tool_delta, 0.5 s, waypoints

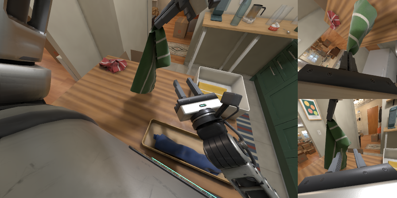R 114 240 238, -22 0 98, 98 0 22, 38. L 32 109 368, -70 69 20, 6 33 -94, 2. Base. Head 29 54. Camera 1339, 0 81 58, 100 0 0

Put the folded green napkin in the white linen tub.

R497485513481502500501 L504499496493496493498 B500500500
